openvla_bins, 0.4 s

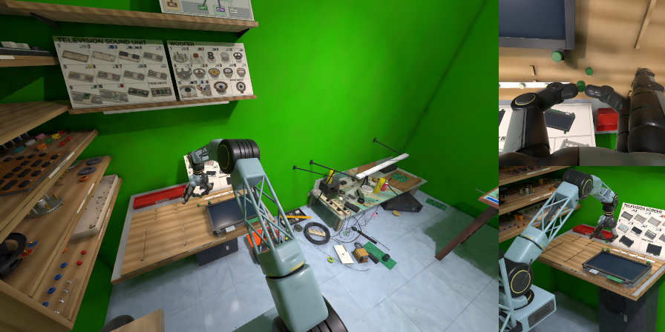R -319 192 1083, -8 86 50, -91 14 -38, 10, tips 0 -18 158, 30 103 174, 0 15 161, -30 99 175. Base. Camera 838, 0 -84 -54

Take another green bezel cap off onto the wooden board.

107 150 150 128 128 128 0 128 128 128 128 128 128 128 128 128 128 128 128 128 128 128
